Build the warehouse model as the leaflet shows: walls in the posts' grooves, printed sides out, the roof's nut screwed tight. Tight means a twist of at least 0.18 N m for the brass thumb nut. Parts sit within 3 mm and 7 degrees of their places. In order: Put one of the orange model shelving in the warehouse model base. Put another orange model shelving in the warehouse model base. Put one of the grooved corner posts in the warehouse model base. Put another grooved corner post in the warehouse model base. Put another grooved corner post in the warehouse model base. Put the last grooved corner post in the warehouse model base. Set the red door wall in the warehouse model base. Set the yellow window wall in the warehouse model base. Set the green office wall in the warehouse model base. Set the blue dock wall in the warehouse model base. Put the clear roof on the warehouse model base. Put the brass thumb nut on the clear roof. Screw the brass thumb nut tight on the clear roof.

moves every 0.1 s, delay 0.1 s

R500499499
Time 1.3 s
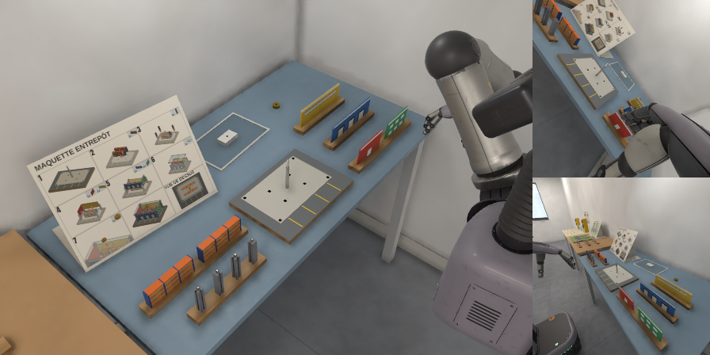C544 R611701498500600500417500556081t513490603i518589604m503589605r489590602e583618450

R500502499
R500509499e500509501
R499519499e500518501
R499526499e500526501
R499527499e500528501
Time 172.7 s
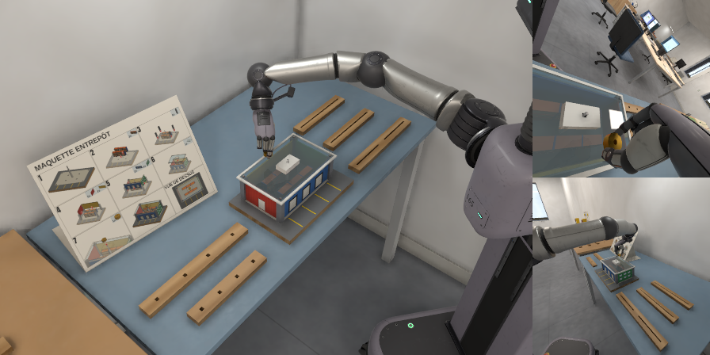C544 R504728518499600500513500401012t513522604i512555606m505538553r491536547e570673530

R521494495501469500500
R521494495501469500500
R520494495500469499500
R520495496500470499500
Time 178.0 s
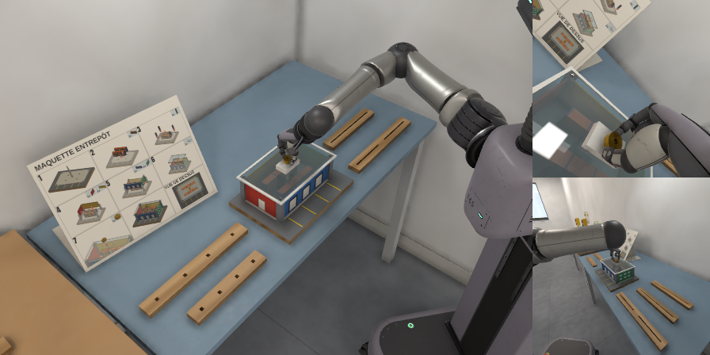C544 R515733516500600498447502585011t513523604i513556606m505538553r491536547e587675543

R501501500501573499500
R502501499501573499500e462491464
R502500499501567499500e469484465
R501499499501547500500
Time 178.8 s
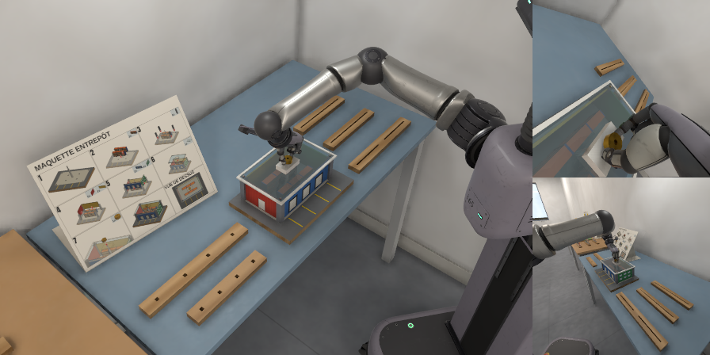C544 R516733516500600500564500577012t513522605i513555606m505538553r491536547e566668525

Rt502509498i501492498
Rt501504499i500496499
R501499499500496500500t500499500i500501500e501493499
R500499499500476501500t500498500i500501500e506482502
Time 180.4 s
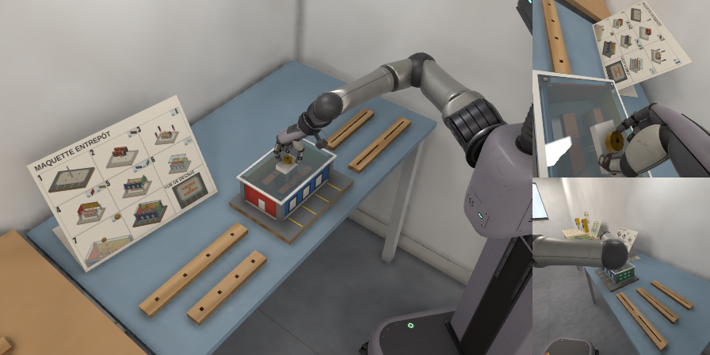C544 R516733515502600499401502511022t513515605i512564606m505536562r492534555e604686549

R500499501500433502500
R500499500500433501500
R499499500500433501500
R500499500500432501500i500499499
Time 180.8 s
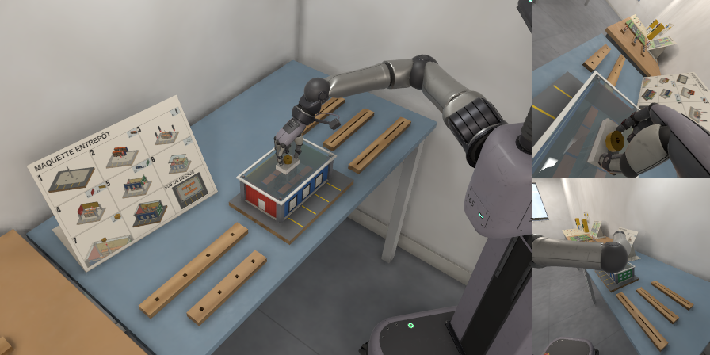C544 R517734516502600501421502439022t513515605i512564606m505536562r492534555e606688549

R499498500499431501500
R499498499499429501500
R498497497498427501500
R498498495498426500500i501499500
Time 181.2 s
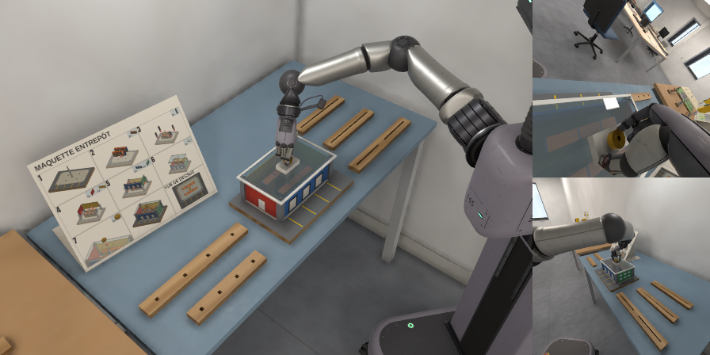C544 R517734517501600502488502401022t513515605i512563605m505536562r492534555e589671544

R499498495499426500500
R500499496499426500500
R501499498499426500500
R501499499500435499500
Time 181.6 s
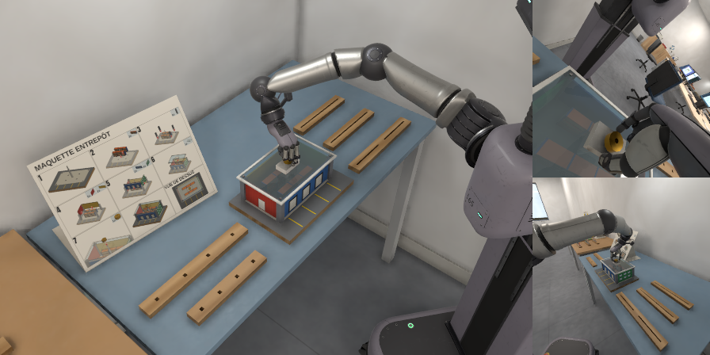C544 R516733516499600501566501425022t513515605i513563605m505536562r492534555e570667529

R501499499500457499500i499501500
hold
hold
hold
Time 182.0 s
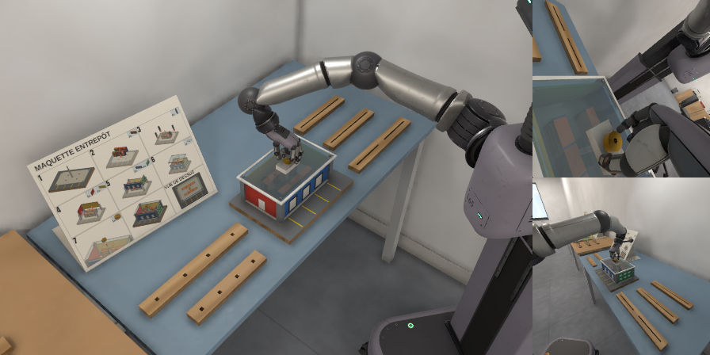C544 R516733516500600499593500464022t513515605i512563605m505536562r492534555e562668520

R501499500
Rt500503500i500498500
Rt500505500i500496500
R501499499501502501500t500505500i500496500
Rt500505500i500496500
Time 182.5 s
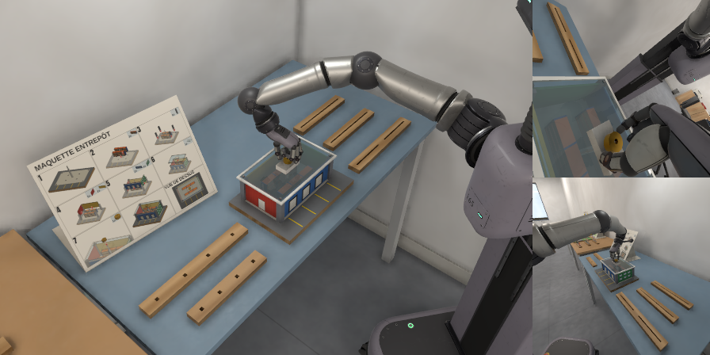C544 R516733516500600500594500465018t513518605i512561605m505536562r492534555e562668520

R501499499500503500500t500504500i500496500
R501499499500503500500t500504500i500496500
R500499499500503500500t500499500i500496500
R501499499500508500500t500502499i500499500
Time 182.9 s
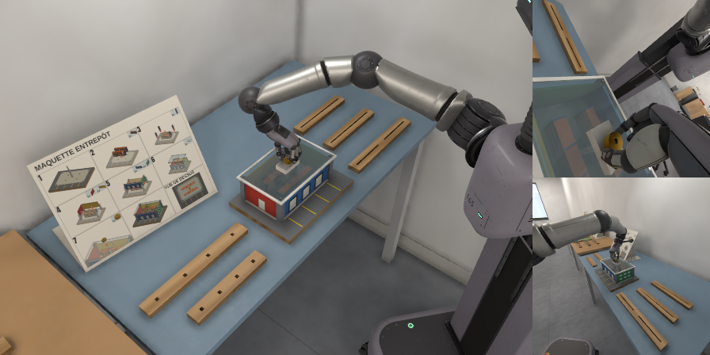C544 R516733516500600500592500462013t513521605i512558605m505536562r492534555e562667520

R501499499500516500500t500508498i501494499m500500499r500500499
R501499500500533500500t501513497i502489497m500500497r500500497e511504517
R500499500500550500500t501513497i502488497
R501499500500562501500t502513497m500500497r500500498
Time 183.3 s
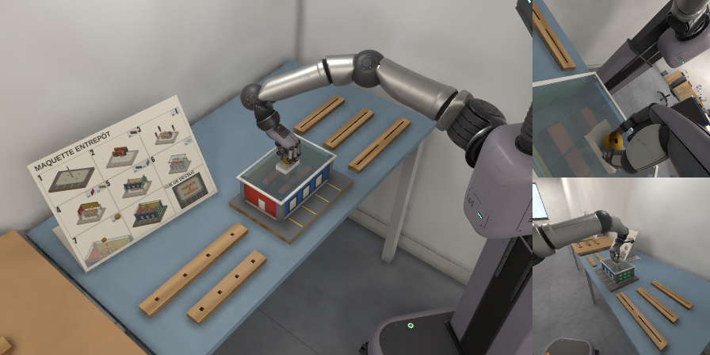C544 R516733516500600501581501441011t512523604i513556605m505536560r492534553e564668522

R501499500500568501500i501488497m500500497r500500498
R501499500500570500500t503512497r500500498
R501499500500571500500i501487496m500500497r500500498
R501500500499570500500e562519541
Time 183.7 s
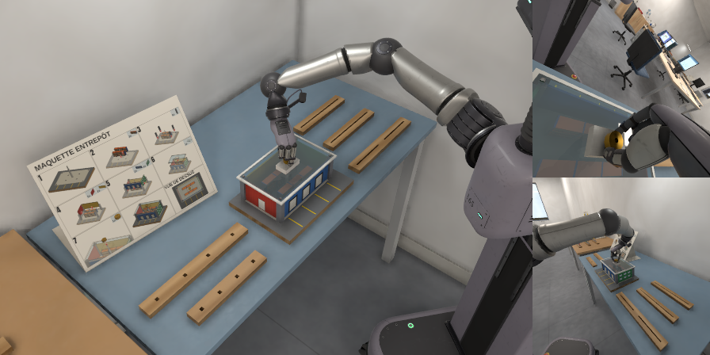C544 R516733516500600502518502402010t512524604i513557605m505536557r492534551e576667535

R501500500499569501500m500500497r500501498
R501501498499567501500
R500500497499565501500t503509497i502486496m500501498r500501498e551561518
R499500497500565502500
